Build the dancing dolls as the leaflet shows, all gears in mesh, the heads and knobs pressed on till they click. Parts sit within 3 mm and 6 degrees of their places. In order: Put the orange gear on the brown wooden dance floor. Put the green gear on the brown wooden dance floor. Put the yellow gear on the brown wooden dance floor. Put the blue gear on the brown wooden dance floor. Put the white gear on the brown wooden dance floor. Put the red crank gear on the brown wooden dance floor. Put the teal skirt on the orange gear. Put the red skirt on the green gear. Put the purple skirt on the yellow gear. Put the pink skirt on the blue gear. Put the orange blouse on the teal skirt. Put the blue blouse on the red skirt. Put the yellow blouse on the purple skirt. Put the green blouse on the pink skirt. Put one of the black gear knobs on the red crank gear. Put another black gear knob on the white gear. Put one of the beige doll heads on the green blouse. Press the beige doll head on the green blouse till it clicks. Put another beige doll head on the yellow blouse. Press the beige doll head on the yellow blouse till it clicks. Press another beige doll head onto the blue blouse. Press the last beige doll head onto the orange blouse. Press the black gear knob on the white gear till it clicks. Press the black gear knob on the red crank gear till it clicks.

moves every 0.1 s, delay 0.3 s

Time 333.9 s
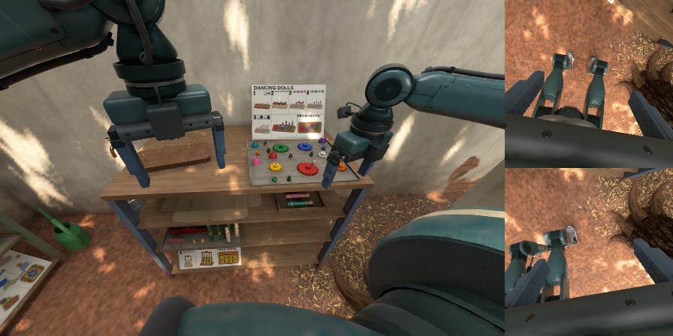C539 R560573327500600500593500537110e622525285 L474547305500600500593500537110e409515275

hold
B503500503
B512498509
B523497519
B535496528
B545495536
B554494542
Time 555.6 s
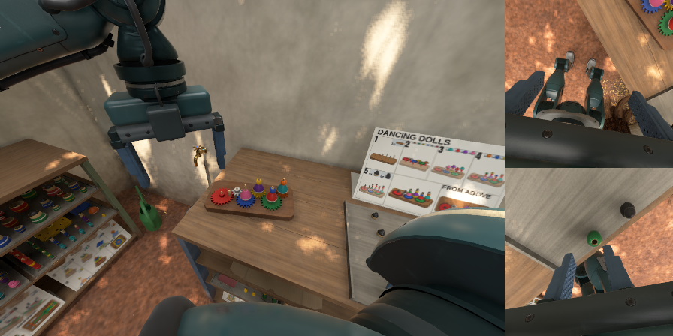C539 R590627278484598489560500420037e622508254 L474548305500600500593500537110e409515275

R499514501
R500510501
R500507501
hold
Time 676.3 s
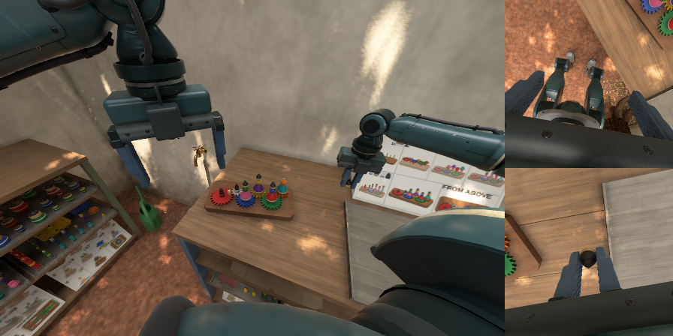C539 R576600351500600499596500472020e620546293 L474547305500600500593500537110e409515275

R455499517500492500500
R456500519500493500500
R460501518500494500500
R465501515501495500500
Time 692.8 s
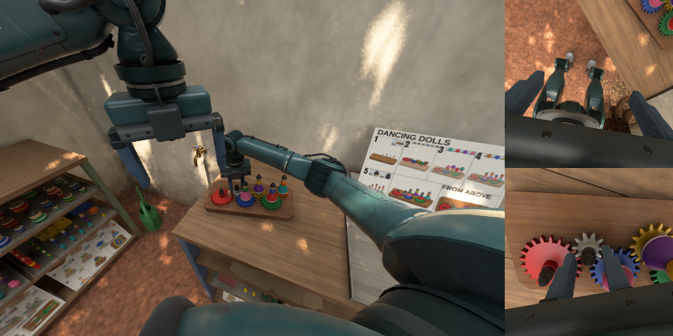C539 R487625372500600500599500513034e547570327 L474548305500600500593500537110e409515275

R500471500e502486506
R500467500
R500467500
R499468500
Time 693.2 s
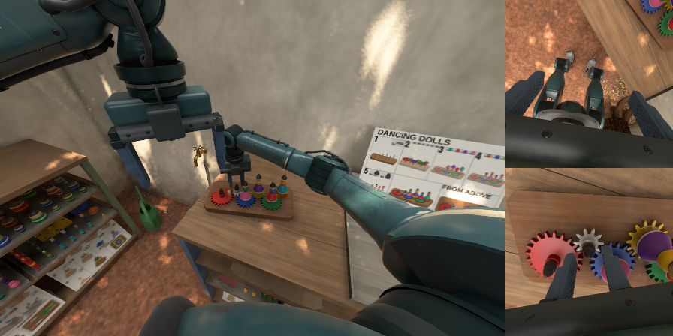C539 R487617372500600500599500513034e548566329 L474548305500600500593500537110e409515275

R500470499
R502472498500500500504
R508478496
R515484493500500500506
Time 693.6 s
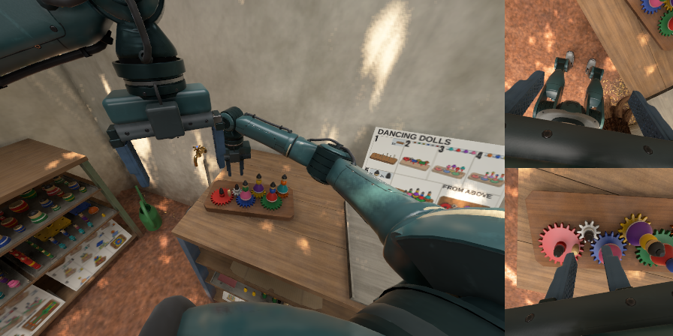C539 R487603372500600500599500513034e548560330 L474547305500600500593500537110e409515275

R524492489e530494501
R532498485500502500510e540493500
R539499481e549491496
R543499478499503500511
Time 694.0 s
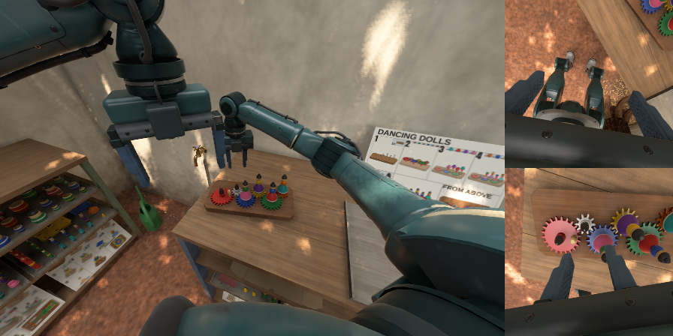C539 R491594370500600500599500513042e552558331 L474547305500600500593500537110e409515275

R545498477499503500500
R547500477499503500511
R546499477499504500500
R544499476499504499512
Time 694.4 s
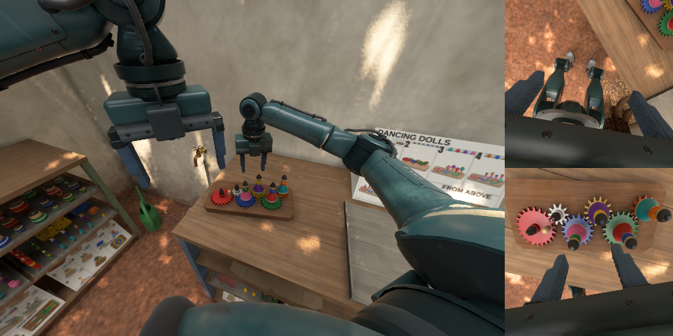C539 R506594363499600501600500510061e571556329 L474548305500600500593500537110e409515275

R545499476499504499500
R547498478499504500511
R548499478499504500500
R546500479500503500509
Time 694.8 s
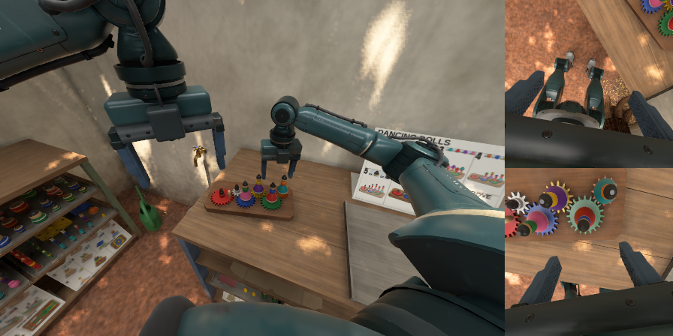C539 R527593351500600500600500504083e596555318 L474548305500600500593500537110e409515275

R542500480500503500500
R536499482499502500505
R531498485499502499500
R526498489500502499504
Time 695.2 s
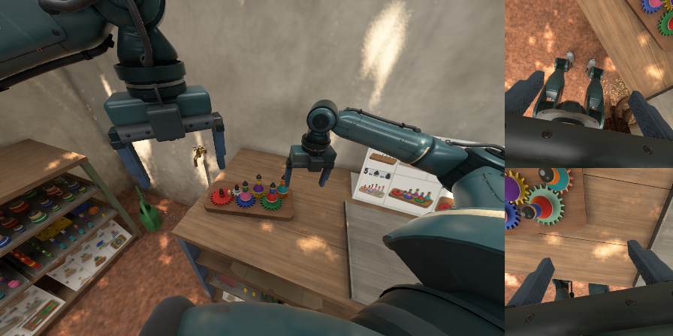C539 R547593341499600500600501499101e613550302 L474548305500600500593500537110e409515275

R521498492500501500500
R516499493
R511499495
R507499497
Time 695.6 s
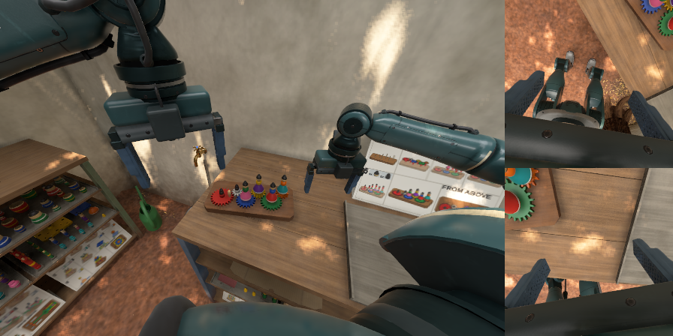C539 R559592336500600500600500496109e620544293 L474548305500600500593500537110e409515275

R504499499
hold
hold
R497501501
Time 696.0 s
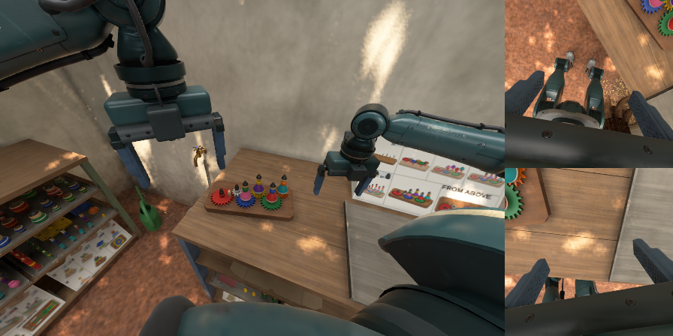C539 R564592333500600500600500496109e623541286 L474548305500600500593500537110e409515275

R493501503500499500495
R486501505500498500500
R479501507500497500493
R471501509500495500500
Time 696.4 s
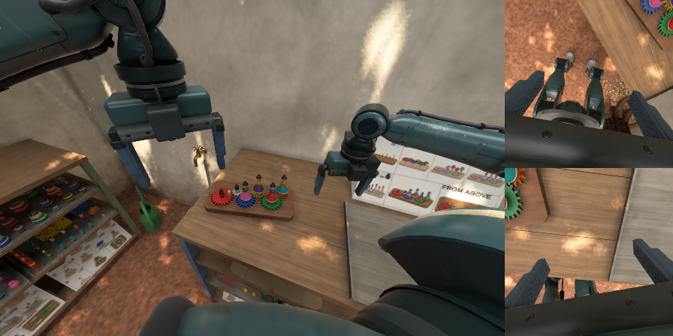C539 R563592334500600500600500496104e622542288 L474548305500600500593500537110e409515275

R464501512500492500491
R458502515500489500500e468517539
R453502517500487500491
R452501517500486500500
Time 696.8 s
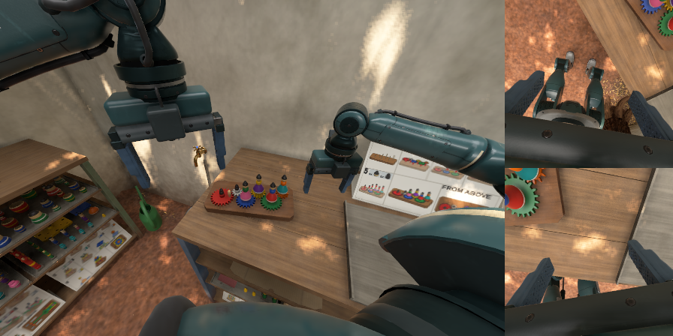C539 R551592338500600500600500504089e615549300 L474548305500600500593500537110e409515275

R452501515500485500491
R452501514501485500500
R452501515501484500490e457504526
R451501516500484501500
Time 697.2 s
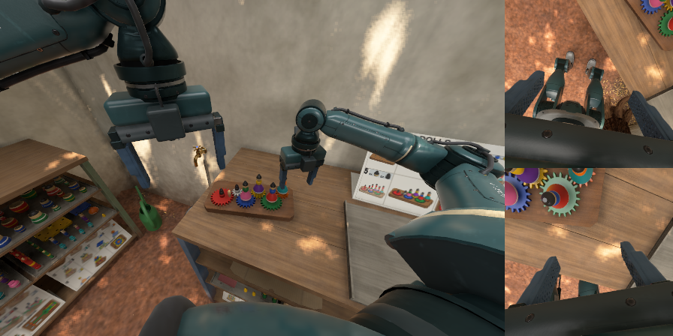C539 R534593344500600499598500522075e603554312 L474548305500600500593500537110e409515275

R452501517500484501491
R451504516501484500500
R451506515501485500491
R452505515500487501500
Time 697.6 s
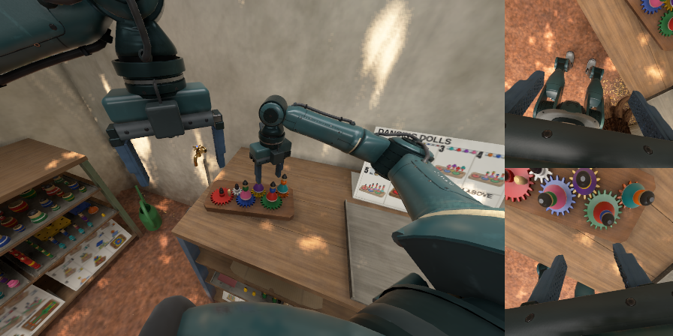C539 R511593352500600499588500547053e578556327 L474547305500600500593500537110e409514274

R454503516500488501492
R458502516501489500500
R461503514501491500497
R467504513501495501500
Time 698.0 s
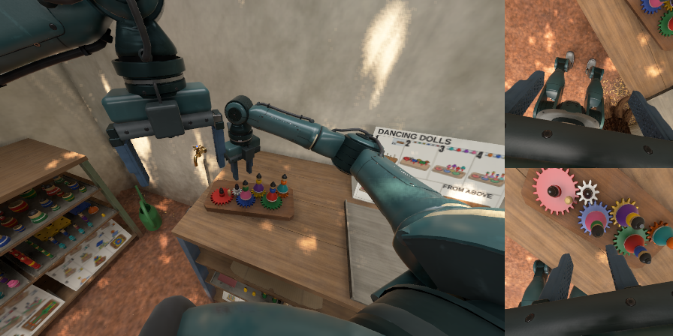C539 R490594359500600499577501564036e557555331 L474547305500600500593500537110e409514275

R475506512501497501500
R483513510
R488520506
R494526503
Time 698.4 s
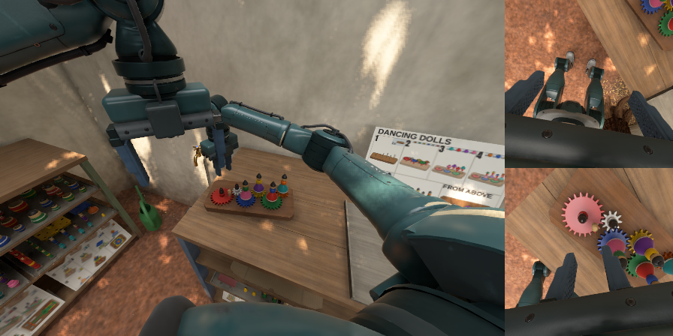C539 R476596365501600499571500571033e541553331 L474547305500600500593500537110e409514275

R499527502e500509498
R501528501
R501526502
R500524501
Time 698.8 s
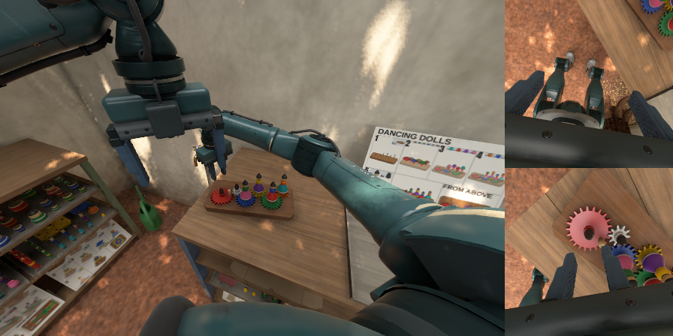C539 R473605367500600500570500571033e537556330 L474547305500600500593500537110e409515275

R499519500
R500516499
R500515499
R500515500
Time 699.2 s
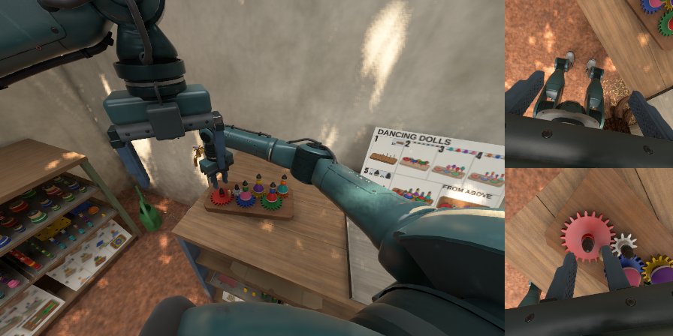C539 R473617367500600500570500571033e537562328 L474547305500600500593500537110e409515275

R500513500
R500509500
R500507500
hold
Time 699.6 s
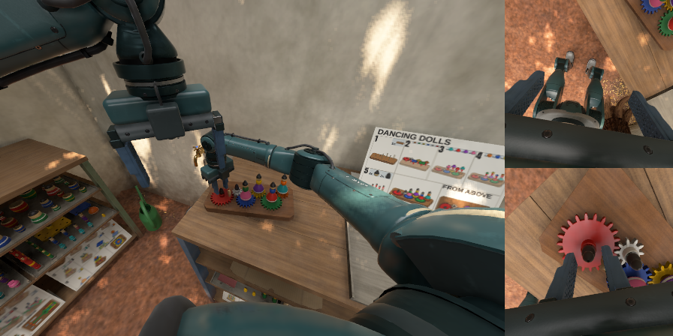C539 R473622367500600500570500571033e537564328 L474547305500600500593500537110e409515275

hold
R499500500500500500467
hold
hold
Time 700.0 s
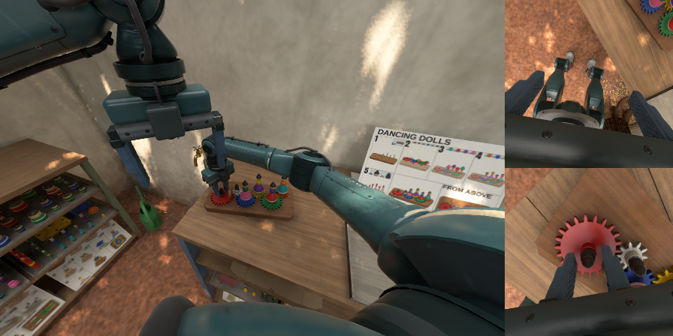C539 R473625367500600500570500571033e536565327 L474547305500600500593500537110e409515275

hold
hold
hold
hold
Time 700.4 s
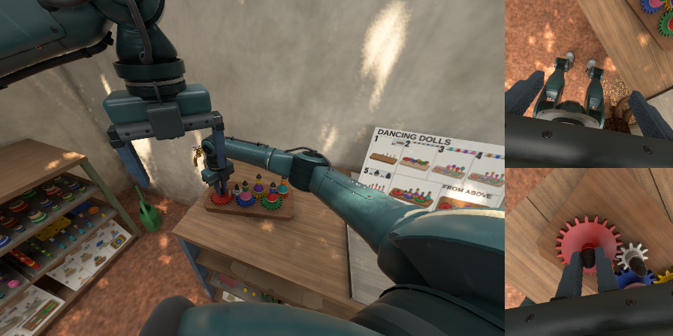C539 R473625367500600500570500571017e536565327 L474547305500600500593500537110e409515275

hold
R500499500
R500498499
hold
R500499500
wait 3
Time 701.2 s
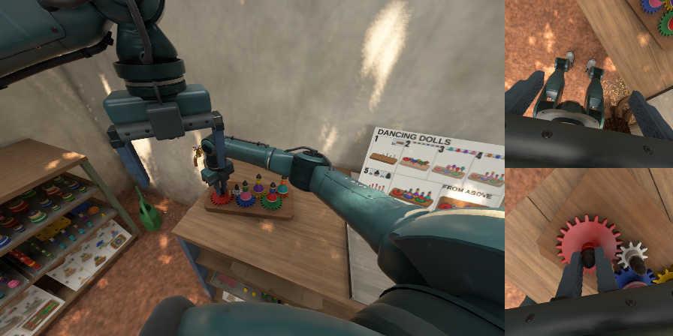C539 R473624367500600500570500571017e536565327 L474547305500600500593500537110e409515275

R500497500
R500495500
R500494500
R500496500
R500498500
R500499500
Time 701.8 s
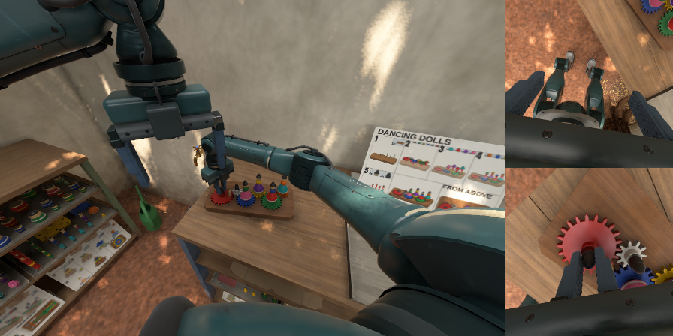C539 R472623367500600500570500571017e536565327 L474547305500600500593500537110e409515275

hold
hold
R501502500
R501503500
R500505500
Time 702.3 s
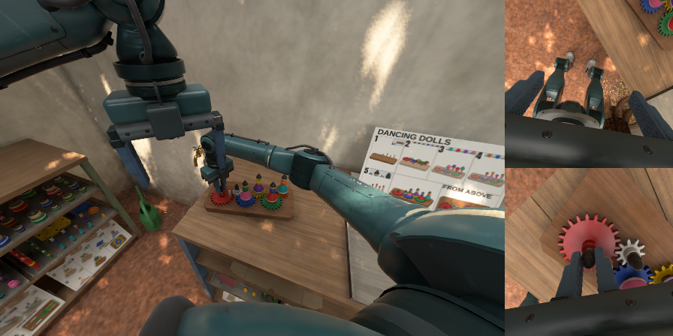C539 R472622367500600500570500571017e536564328 L474547305500600500593500537110e409515275

R500505500
R500504500
R500504500
hold
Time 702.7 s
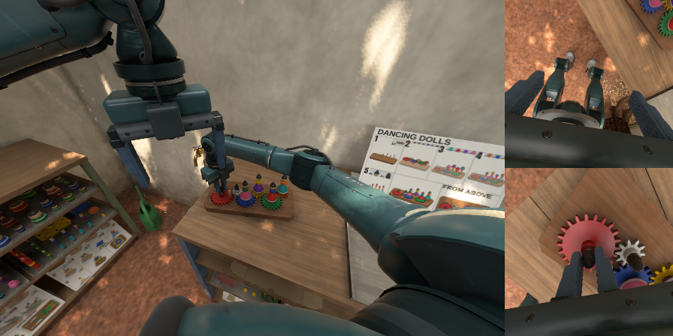C539 R473623367500600500571500571017e536565327 L474547305500600500593500537110e409515275

hold
hold
R500501500
R500502500
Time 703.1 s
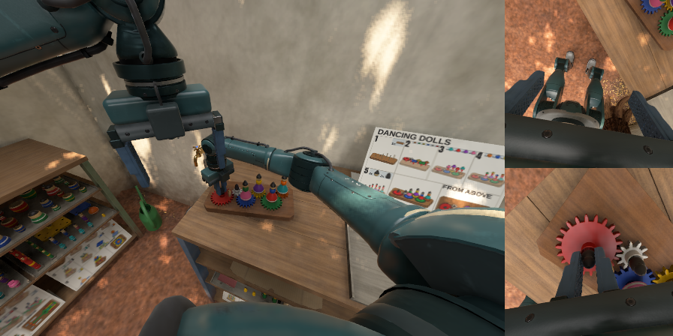C539 R473624367500600500571500571017e536565327 L474547305500600500593500537110e409515275

R501503500
R501504501
R500505501
R500505500
R500507500
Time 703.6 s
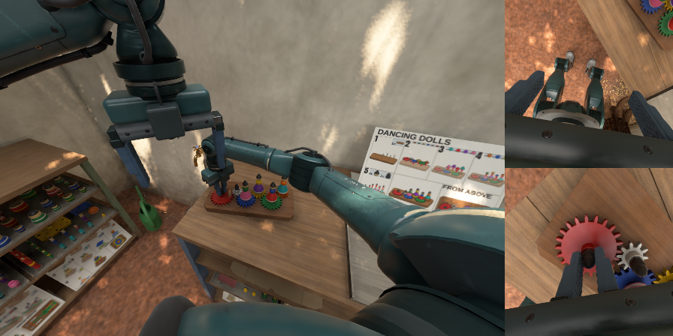C539 R473625367500600500570500571017e536566327 L474547305500600500593500537110e409515275

R500508500
hold
hold
R500507500
R500505500
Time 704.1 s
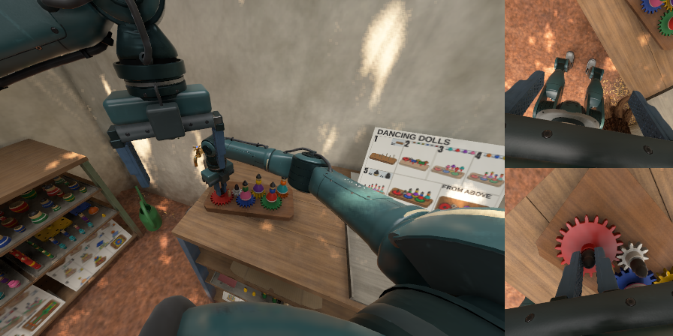C539 R472625367500600500570500571017e535566327 L474547305500600500593500537110e409515275

R500503500
R499501500
R499500500
R499499500
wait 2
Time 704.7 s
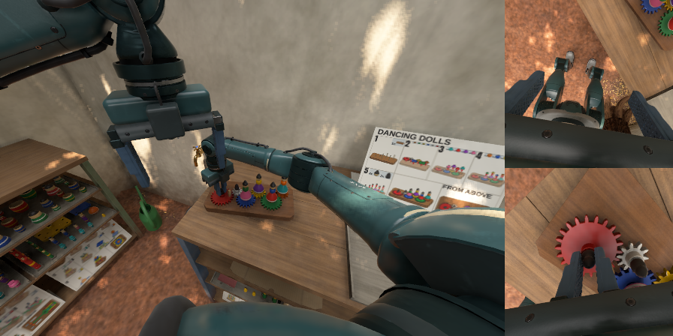C539 R472625367500600500570500571017e536566327 L474547305500600500593500537110e409515275

R499500500
R499501500500500500516
hold
hold
R501501500
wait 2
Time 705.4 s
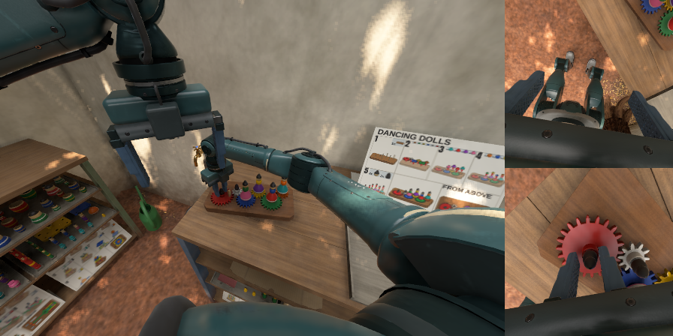C539 R472625367500600500570500571033e535566327 L474547305500600500593500537110e409515275

hold
R499497500
R499493500
R499486500
R500480501
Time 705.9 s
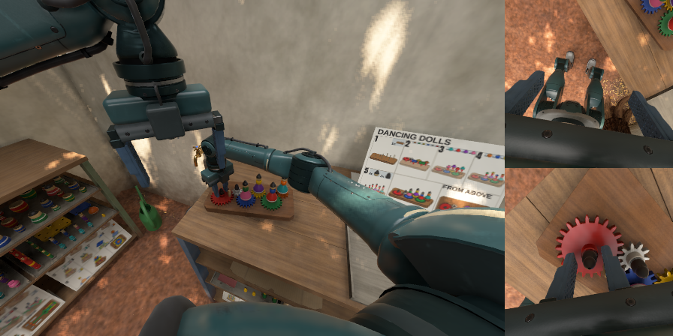C539 R472625367500600500570500571033e536566327 L474547305500600500593500537110e409515275

R501475500e504486505
R501472500
R501468500
R501466500
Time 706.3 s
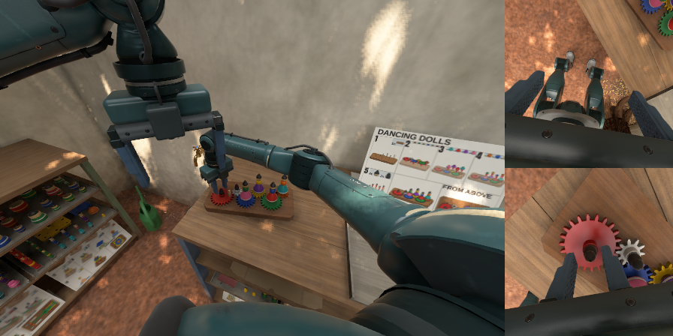C539 R472619367500600500570500571033e536562328 L474547305500600500593500537110e409515275

R502467500
R502468500
R505473498
R509480496500500500505
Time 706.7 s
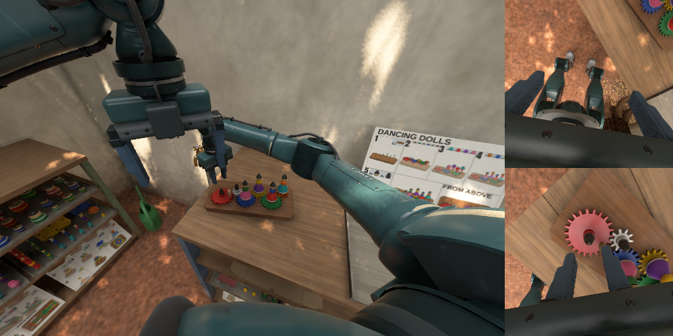C539 R473605367500600500570500571033e538555330 L474547305500600500593500537110e409515275

R518487494500501500500
R526494491499503500509
R533498488499506500500e538503502
R538498486500508500508
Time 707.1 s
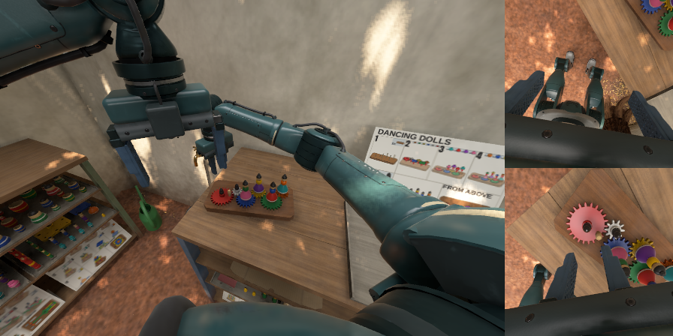C539 R476594366500600500571500571038e543552331 L474547305500600500593500537110e409515275

R541497485500510500500
R543498484499512500509e547497496
R544498484499513500500
R545498484499514500509
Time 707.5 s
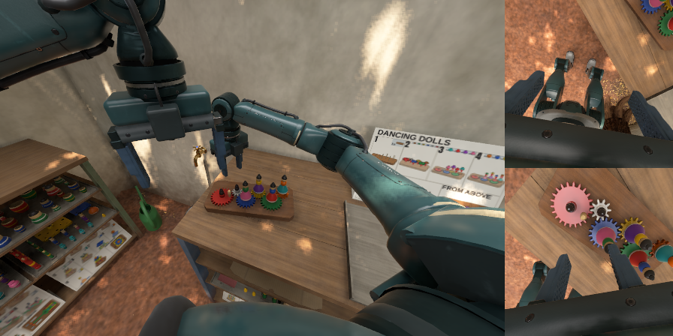C539 R488593361500600500576500565053e555554331 L474548305500600500593500537110e409515275

R547499484499515500500
R548500485499515499509e546496482
R548500485499516499500
R547499486500516500508
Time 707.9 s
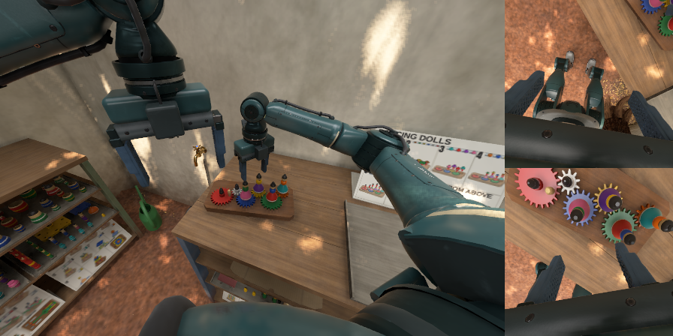C539 R509591353499600500588500547071e580553326 L474547305500600500593500537110e409515275

R545500486500515500500
R545500487499514500508
R544500486499513500500
R543499486500512499507
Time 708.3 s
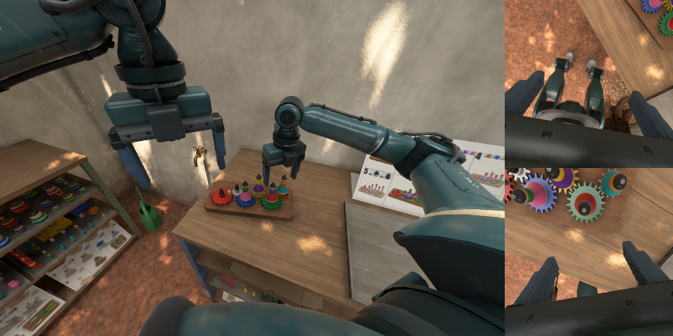C539 R527592347500600500596500529088e595552319 L474548305500600500593500537110e409515275

R539498487500511499500
R535498489499509500504
R530500489499506500500
R526500490500505500500
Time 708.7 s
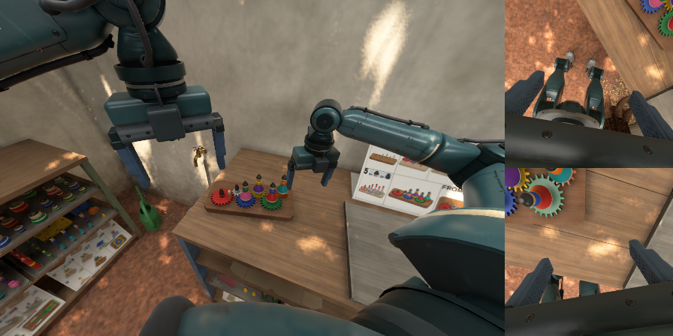C539 R546592341500600500600500509103e611549305 L474548305500600500593500537110e409515275

R521500491500504500500
R516500493500502500504
R511500496
R507500498500501500500
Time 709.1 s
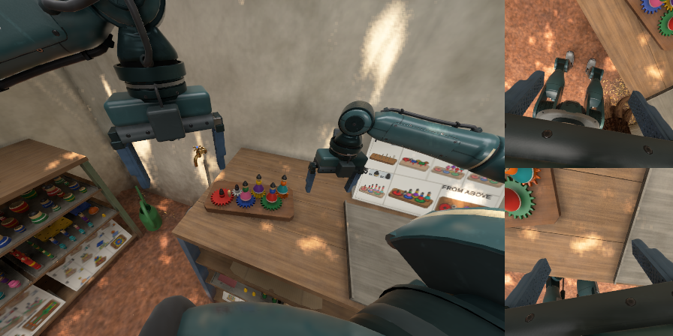C539 R559592336500600500600500498107e620544292 L474548305500600500593500537110e409515275

hold
R501500499
hold
hold
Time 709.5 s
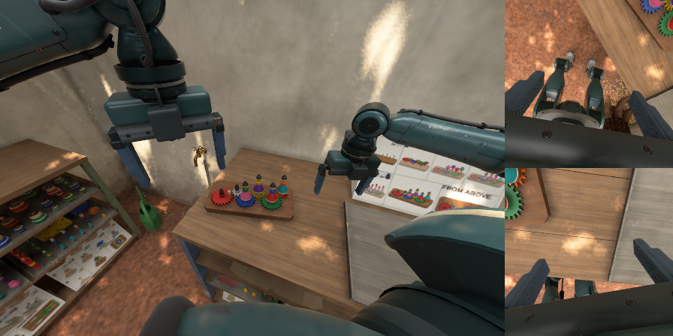C539 R564591334499600500600501496110e623541286 L474548305500600500593500537110e409515275

hold
hold
hold
hold
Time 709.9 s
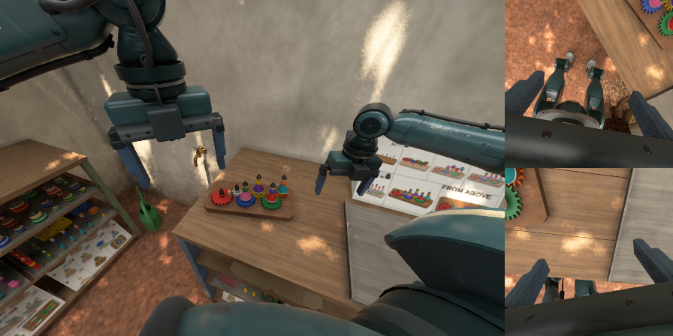C539 R565591333499600500600501495110e623541286 L474548305500600500593500537110e409515275

hold
hold
hold
hold
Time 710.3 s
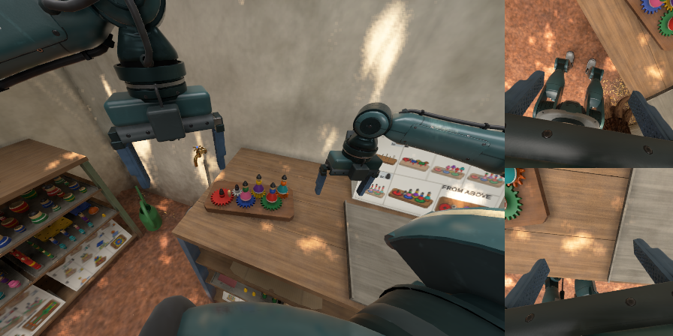C539 R565591333500600500600500495110e623541286 L474548305500600500593500537110e409515275

done
